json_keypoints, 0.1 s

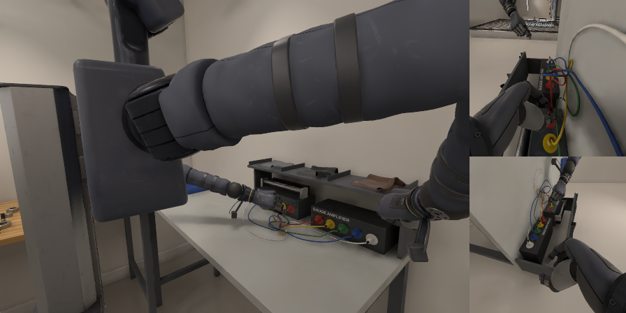R 602 -319 170, 79 0 -62, 0 100 0, 12, tips 14 28 124, 15 66 125, 7 43 74, -10 40 66, -22 39 60. L 608 132 48, 81 -11 -58, -9 95 -31, 1, tips 15 -36 124, 16 -59 126, 7 -45 63, -10 -43 56, -22 -42 51. Base. Camera -24 -542 432, 51 85 -15, 86 -52 -2
{"right": {"points": [507.6, -318.5, 243.6, 602.1, -334.7, 169.7, 602.3, -303.0, 169.8], "thumb": [14.4, 27.8, 124.0], "index": [15.4, 66.2, 125.1], "middle": [6.7, 43.1, 73.9], "ring": [-10.2, 40.5, 65.8], "little": [-21.6, 38.8, 59.8]}, "left": {"points": [511.6, 144.9, 117.8, 607.3, 141.8, 44.8, 609.3, 121.6, 51.3], "thumb": [15.1, -35.5, 124.2], "index": [15.7, -58.6, 125.5], "middle": [6.5, -45.1, 63.0], "ring": [-10.1, -43.0, 55.6], "little": [-21.9, -41.8, 51.1]}, "base": [0.0, 0.0, 0.000]}

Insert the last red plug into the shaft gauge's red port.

{"right": {"points": [507.6, -318.5, 243.5, 602.1, -335.0, 169.6, 602.2, -302.7, 169.6], "thumb": [14.5, 27.7, 124.0], "index": [15.4, 65.9, 125.0], "middle": [6.6, 43.7, 74.1], "ring": [-10.3, 40.6, 65.2], "little": [-21.4, 38.8, 59.8]}, "left": {"points": [512.7, 145.8, 117.8, 608.5, 141.4, 44.9, 610.2, 122.1, 51.1], "thumb": [15.9, -49.0, 119.5], "index": [17.7, -45.3, 120.6], "middle": [6.5, -45.2, 62.9], "ring": [-10.2, -43.3, 55.3], "little": [-21.5, -41.8, 51.1]}}
